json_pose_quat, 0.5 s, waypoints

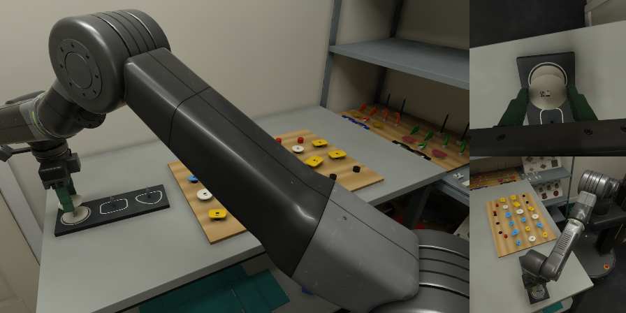R 641 418 65, 0 1 -100, 100 -1 0, 53. Base. Camera -32 250 519, 80 -31 -52, -37 -93 -2
{"arm": {"position": [0.641, 0.418, 0.065], "rotation": [0.002, -0.712, -0.703, -0.002], "gripper": 0.053}, "base": [0.000, 0.000, 0.000]}

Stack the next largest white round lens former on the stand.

{"arm": {"position": [0.641, 0.418, 0.055], "rotation": [0.000, -0.709, -0.706, 0.002], "gripper": 0.049}}
